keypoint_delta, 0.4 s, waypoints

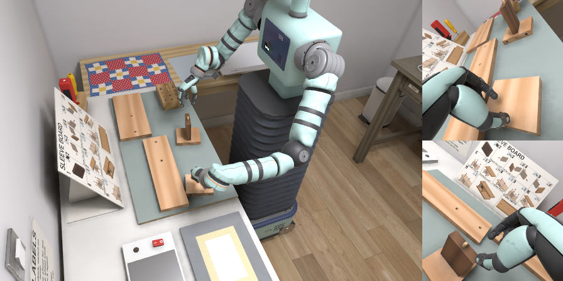R -54 832 1046, 6 97 -24, -92 -4 -40, 17, tips 13 19 104, 13 60 105, 5 36 62. L 9 941 732, 6 98 17, 74 7 -67, 16, tips 13 -19 105, 13 -60 106, 5 -37 62. Base. Camera 1867, 3 70 71, 100 -5 0

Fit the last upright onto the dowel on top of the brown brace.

R523499437503494476490495489t500500500i500500500m500501500 L501504482506497519488497510t500501500i500499500m500500500 B500500500
